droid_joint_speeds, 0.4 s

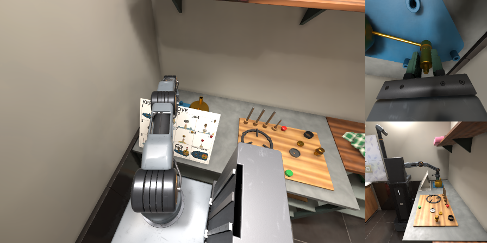R joints 75 80 39 0 60 169, 222 -604 75, 0 0 -100, 90 43 0, 25. Torso joints 594. Base. Head -75 52. Camera -40 93 835, 16 -59 -79, -97 -26 0

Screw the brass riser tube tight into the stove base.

[0.00, 0.01, -0.03, 0.00, 0.01, 0.00, 0.58, 0.000, 0.000, 0.000, 0.000, 0.00, 0.00]
